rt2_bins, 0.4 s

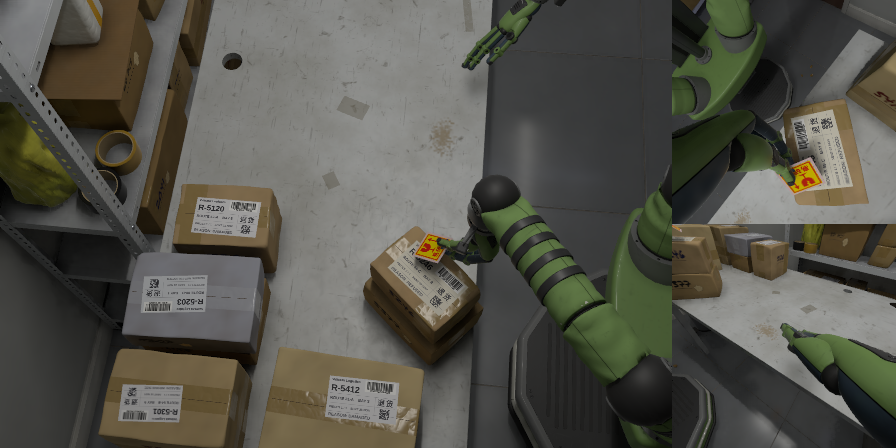R 400 -576 97, -26 33 -91, 94 29 -17, 31, tips 62 122 84, 27 162 112, 4 173 119. L 553 -33 253, 62 -23 -75, 71 -26 66, 0, tips 15 -36 146, 23 -48 144, 6 -50 143. Camera 603 570 1736, 10 -39 -92, -99 -12 -6

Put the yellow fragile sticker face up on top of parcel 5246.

0 128 128 128 128 128 128 189 128 128 128 128 128 128 128 128 128 134 149 113 129 129 127 255 128 128 128 128 128 128 128 128 128
